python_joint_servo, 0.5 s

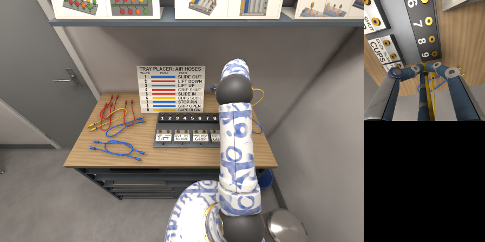R joints -6 47 -29 70 22 69 21, 619 -97 141, -1 0 -100, 73 -69 -1, 8, tips 0 -9 146, 11 6 147, -13 6 147. Torso joints 592. Base. Head 0 50. Camera 17 151 732, 64 0 -77, 0 -100 0
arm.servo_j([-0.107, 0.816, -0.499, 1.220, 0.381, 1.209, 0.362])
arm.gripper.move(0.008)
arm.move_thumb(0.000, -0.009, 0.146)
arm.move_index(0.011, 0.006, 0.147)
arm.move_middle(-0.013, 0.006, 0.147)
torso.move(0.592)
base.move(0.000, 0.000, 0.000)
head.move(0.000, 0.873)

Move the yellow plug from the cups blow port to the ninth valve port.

arm.servo_j([-0.072, 0.943, -0.480, 1.052, 0.408, 1.236, 0.417])
arm.gripper.move(0.000)
arm.move_thumb(0.000, -0.002, 0.142)
arm.move_index(-0.002, -0.001, 0.139)
arm.move_middle(0.001, -0.001, 0.139)
